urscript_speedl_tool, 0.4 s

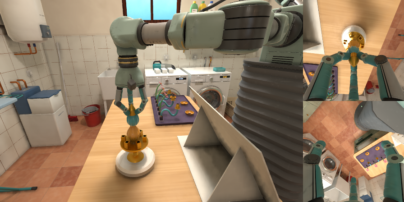R 587 -119 1034, 0 100 0, -88 0 -48, 142, tips 0 -82 147, 71 41 147, -71 41 147. L -71 221 459, 0 100 0, -75 0 -66, 19, tips 0 18 146, 14 -9 145, -16 -8 146. Base. Camera 452, -1 38 93, 100 2 0

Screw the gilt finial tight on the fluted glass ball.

speedl(in_tool([0.000, 0.000, 0.000, 0.00, 0.00, 0.00]), a=5) # right
rq_move(0) # right
set_thumb([0.000, 0.000, 0.000]) # right
set_index([0.000, 0.000, 0.000]) # right
set_middle([0.000, 0.000, 0.000]) # right
speedl(in_tool([0.000, -0.002, 0.000, 0.01, 0.01, 1.97]), a=5) # left
rq_move(247) # left
set_thumb([0.000, 0.000, 0.000]) # left
set_index([0.003, 0.001, 0.002]) # left
set_middle([0.002, -0.004, 0.001]) # left
set_base([0.000, 0.000, 0.000])
